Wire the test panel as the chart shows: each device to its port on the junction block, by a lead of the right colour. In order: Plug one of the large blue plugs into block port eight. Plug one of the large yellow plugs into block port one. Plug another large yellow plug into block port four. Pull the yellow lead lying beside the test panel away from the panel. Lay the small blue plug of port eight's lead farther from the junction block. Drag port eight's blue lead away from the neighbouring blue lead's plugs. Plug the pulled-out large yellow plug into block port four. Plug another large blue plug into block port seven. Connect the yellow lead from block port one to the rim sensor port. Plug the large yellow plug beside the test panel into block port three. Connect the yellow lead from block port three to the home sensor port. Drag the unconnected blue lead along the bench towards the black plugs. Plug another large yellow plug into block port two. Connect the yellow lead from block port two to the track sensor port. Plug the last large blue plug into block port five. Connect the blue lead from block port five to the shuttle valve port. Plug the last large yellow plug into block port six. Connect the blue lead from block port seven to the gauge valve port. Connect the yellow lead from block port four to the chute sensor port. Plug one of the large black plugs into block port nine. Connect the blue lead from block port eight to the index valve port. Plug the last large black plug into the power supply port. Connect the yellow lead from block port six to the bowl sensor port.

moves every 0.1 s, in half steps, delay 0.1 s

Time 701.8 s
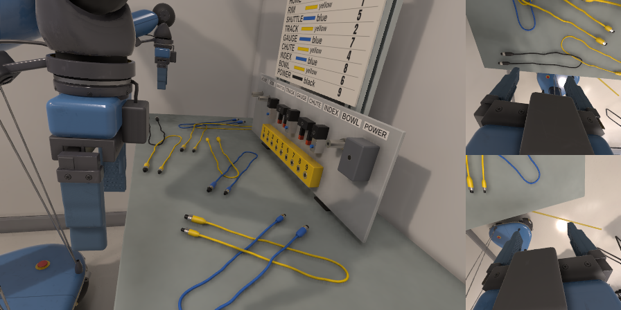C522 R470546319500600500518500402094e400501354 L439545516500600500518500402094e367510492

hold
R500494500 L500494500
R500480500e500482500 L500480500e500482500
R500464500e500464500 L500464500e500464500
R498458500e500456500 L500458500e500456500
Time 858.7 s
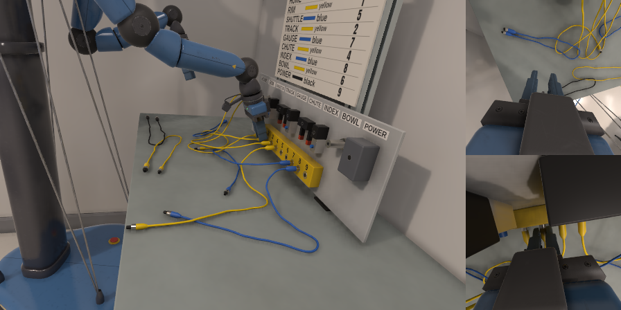C522 R533573480537593510527500404013e442497442 L462540542537593492479500402024e371513517

hold
R498500500
hold
hold
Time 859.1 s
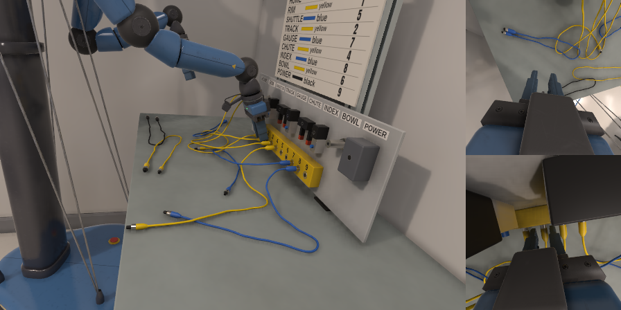C522 R533573481537592510527500404025e441497441 L462540542537593492479500402024e371513517

R500496498 L499500496500502500500
R498490499 L500500490500506500500
R491474498500498502500 L502500475502516500500
R487458495503496503500 L503500458502524500500
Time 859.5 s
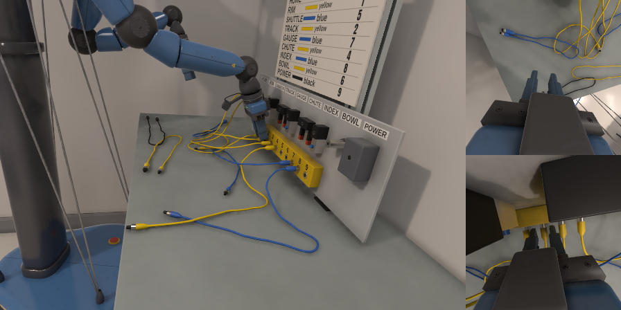C522 R532571480537592510527500404025e441498441 L462540540536593491476500403024e371513518

R488446494507490504500 L503498444502532501500
R493438496511484510500 L504498437502536501500
R499438494514480515500 L505500435502538501500
R505438495516476517500 L505502435502538501500
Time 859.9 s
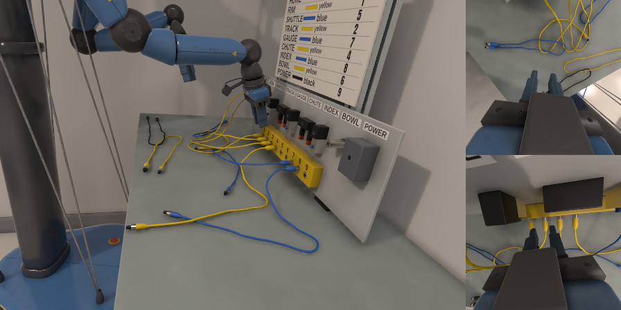C522 R530557479528594521537510408025e439500437 L463540526532593484449502414024e371514522

R505438495519476518500 L506502437502538500500
R505436495519476518500 L504500437502538500500
R504438489517478519500 L504498437502538500500
R505440478512480518500 L506498437502538500500
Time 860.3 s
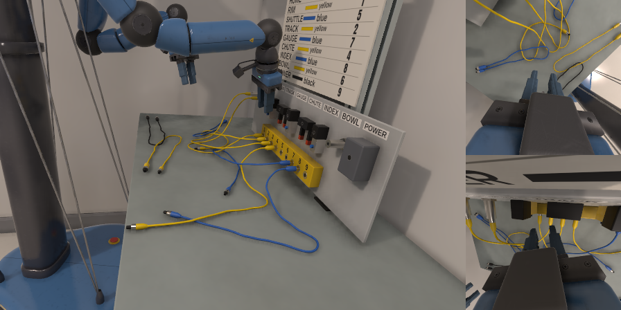C522 R531545478513593535549525417025e446496435 L464540514527594478429504429024e373514525

R508452457507488511500 L506498437502536500500
R511468434500498502500 L506496437502536500500
R513494415493508496500 L508494439502538500500
R515518406489514488500 L511492442501538498500
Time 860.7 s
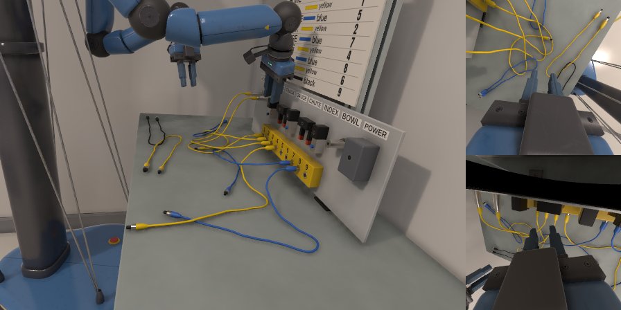C522 R534537464507592538552529420025e452493428 L466539498519594473411506455024e383516527

R519538407486518485500 L512492444501538498500
R520550411486520485500 L514490445501538498500
R521556415486518485500 L519492450501536498500
R524562416487518487500 L522494454503536497500
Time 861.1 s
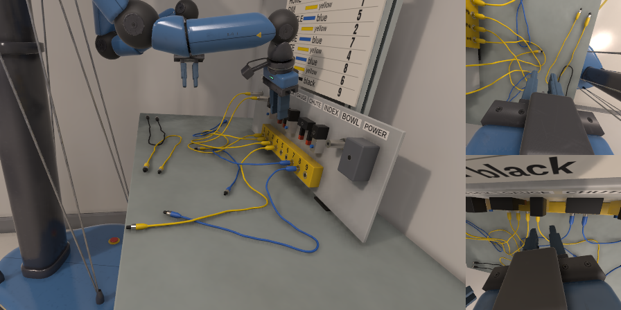C522 R538545447520594528544517412025e447497423 L469538487514595471402508479024e390516525

R524564418487520487500 L527498459503538497500
R523564421487518487500 L529504465501538498500
R521558430489516488500 L528508469501538498500
R517548441491514490500 L523512474501536498500
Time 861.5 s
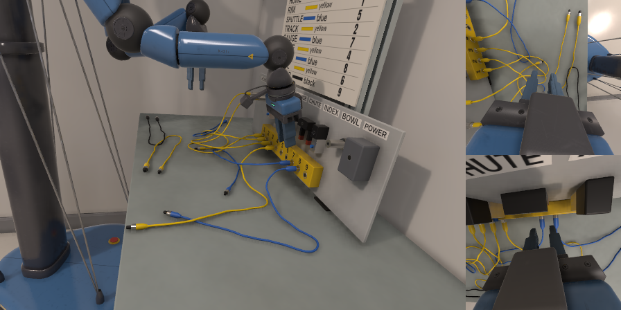C522 R543559429532593516533505406025e444499419 L475538479507595470401510508024e401515522

R512530462492510494500 L516520482504536499500
R506514480 L509526486504538499500
L506526488504538499500
L506528492504536501500
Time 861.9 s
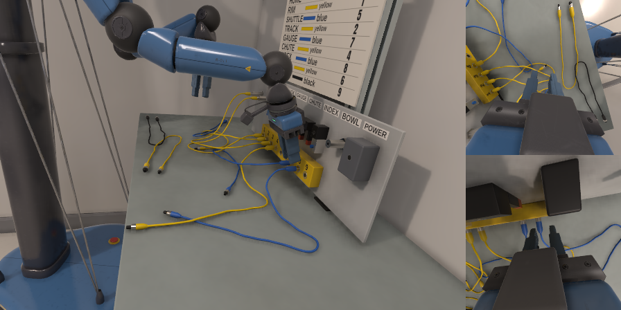C522 R545565422536593510528500404025e445499417 L479543475499596472407510537024e408514519

L503530497506536501500
L500532500506536501500
L500532502508534500500
L501534504508534500500
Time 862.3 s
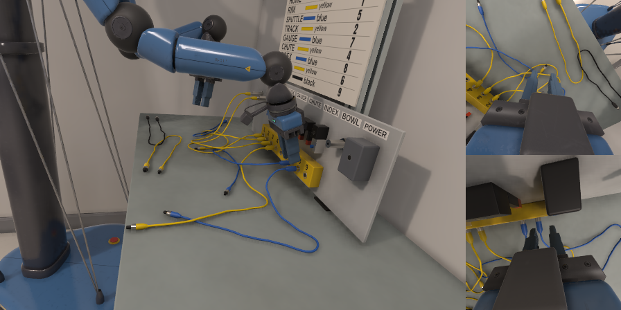C522 R545565422536593510528500404025e445499417 L479550474491597477421507561024e412513517

L499536504506532501500
L499538504506530501500
L499544504506530499500
L499548504506530499500
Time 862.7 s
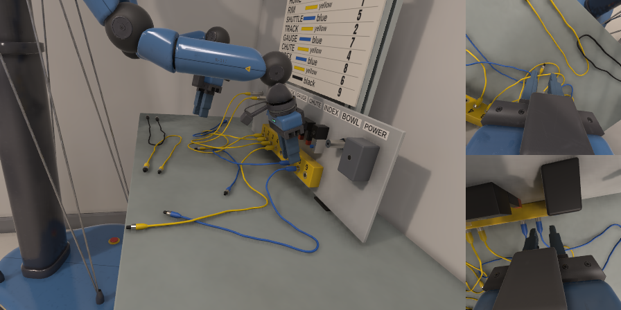C522 R545565422536593510528500404025e445499417 L479559475486598486438502579024e415512515

L499550502504528499500
L500550502501524498500
L500544502501518498500
L500538502501512498500
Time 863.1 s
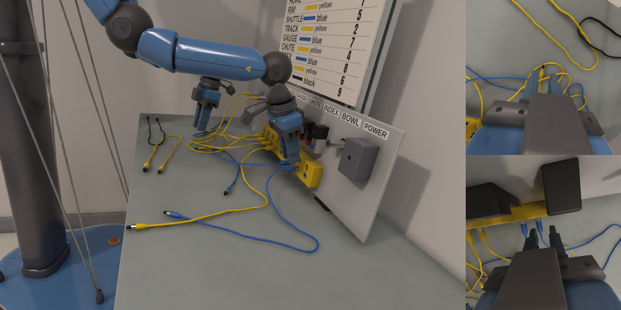C522 R545565422536593510528500404025e445499417 L479571476484598492457501590024e416511514

L500528502502508500500
L500518502
L500508500
hold
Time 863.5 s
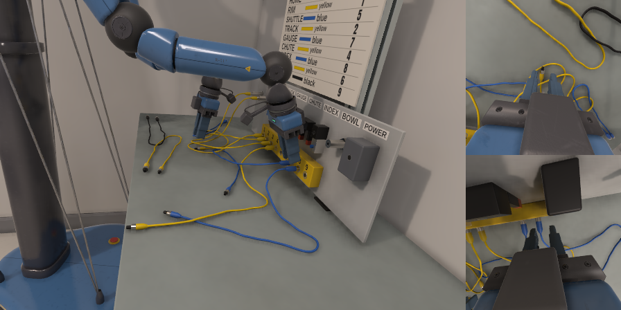C522 R545565422536593510528500404025e445499417 L479575476484598493460500592024e417511513

L498500500
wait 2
L500500500
hold
L498506499498498500500
L497514497497496505495
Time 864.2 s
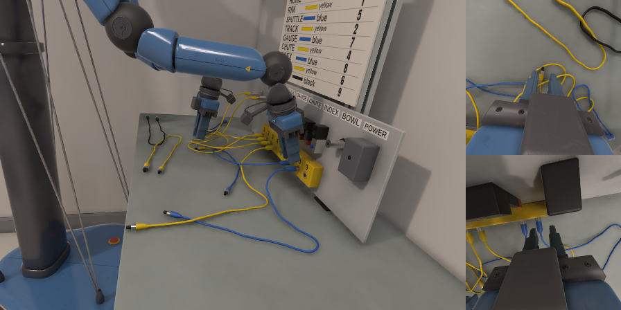C522 R545565422536593510528500404025e445499417 L479576476484598492459500591024e416511513

L493526497498494509500
L493534496496492509500
L495534495
L502526500499498502500
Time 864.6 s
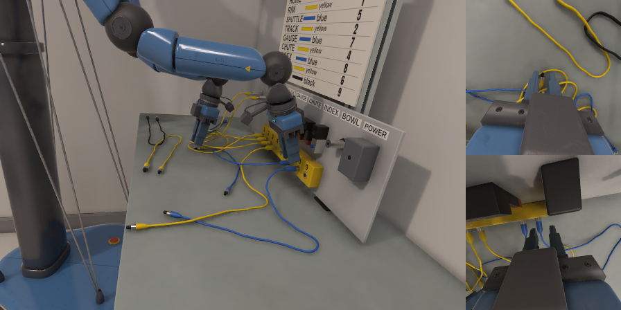C522 R545565422536593510528500404025e445499417 L478582475479597489455500589019e418511513

L507516503
L514510507
L518506508
L519506510
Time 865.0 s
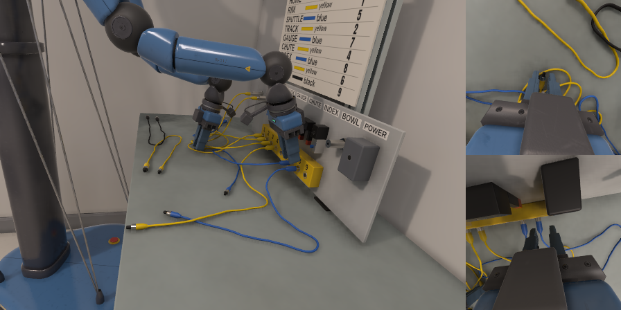C522 R545565422536593510528500404025e445499417 L480586476478597489455500589019e421509512

L512506507
L507502503
L502500500
hold
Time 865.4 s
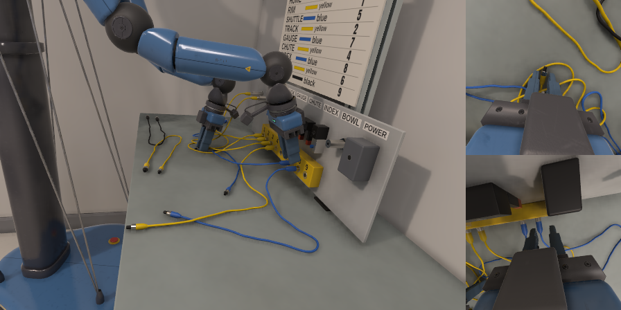C522 R545565422536593510528500404025e445499417 L483587477478597489455500589019e424508512

L498500500500500498480
hold
hold
hold
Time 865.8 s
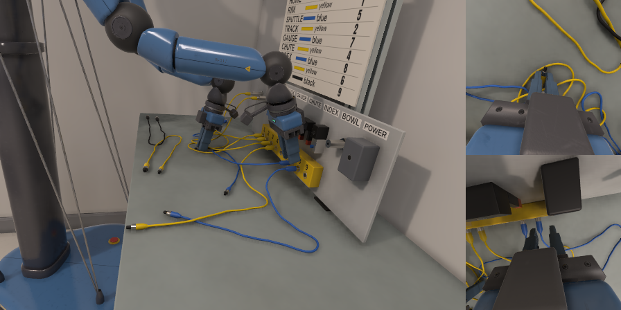C522 R545565422536593510528500404025e445499417 L482587477479597489455501589011e423509512

hold
L500498500
L498496499
L491490496
L482486494
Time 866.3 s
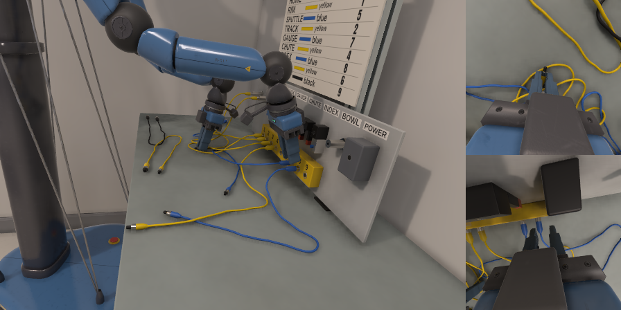C522 R545565422536593510528500404025e445499417 L482586477479597489455501589010e423509512

L475480491
L473474490
L482464492
L491460496
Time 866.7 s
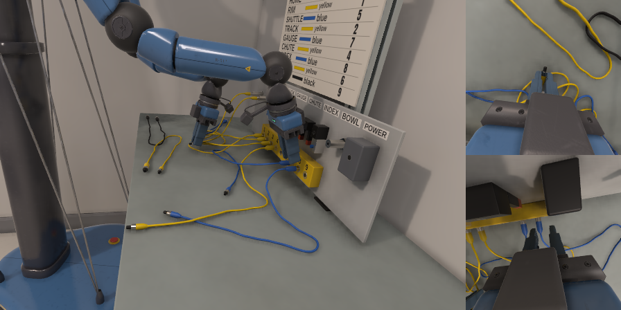C522 R545565422536593510528500404025e445499417 L477581475479597489455501589010e418511513

L498470499500500502500
L498484500
L500492500
hold
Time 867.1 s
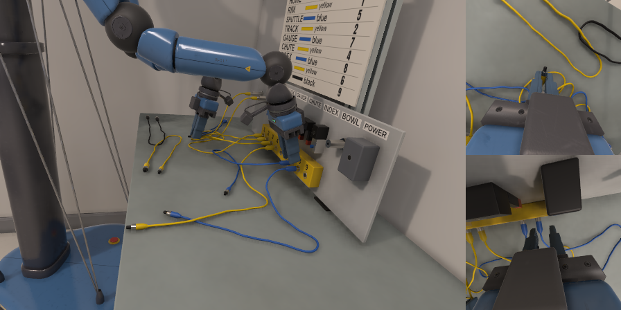C522 R545565422536593510528500404025e445499417 L477576474479597489455500589010e417511514

hold
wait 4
L498498500500498500500
L498496500500494500500
L499494496500486500500
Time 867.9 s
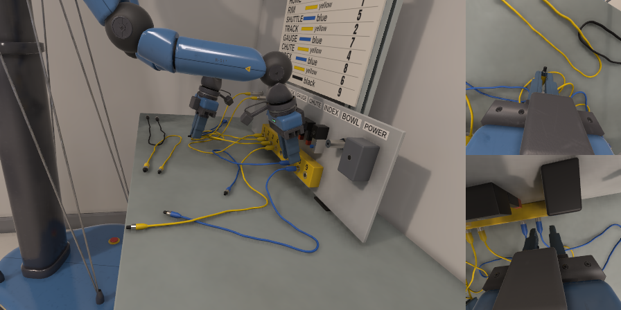C522 R545565422536593510528500404025e445499417 L477575475479597489454500589010e416511514

L501490494500476500500
L500486492500468498500
L500484492500464498500
L500484490500464500500
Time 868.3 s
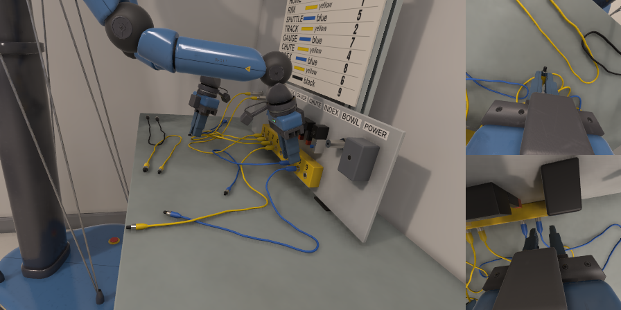C522 R545565422536593510528500404025e445499417 L477574473481597485440500580010e415512515

L498484490502464500500
L500484490502464500500
L500484492500464500500
L500484492500464500500
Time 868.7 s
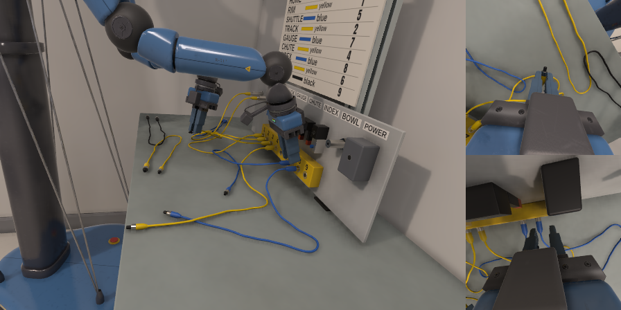C522 R545565422536593510528500404025e445499417 L477570471486597482420500560010e412513515

L500484492500464500500
L503484493500462500500
L504484493502462500500
L509486494502464500500
